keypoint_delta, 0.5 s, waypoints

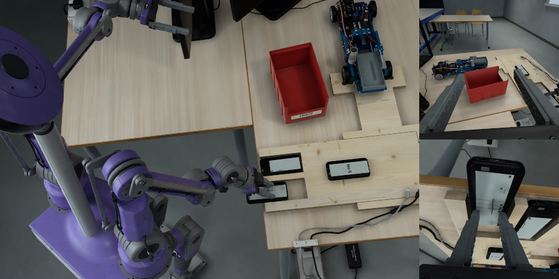R -15 1689 636, 53 85 4, -7 0 100, 30. L -233 1311 1050, 95 26 -17, -14 -11 -98, 80. Camera 1719, -11 89 44, 99 13 0

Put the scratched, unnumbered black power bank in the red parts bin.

R490489499501502462494501541 L500500500
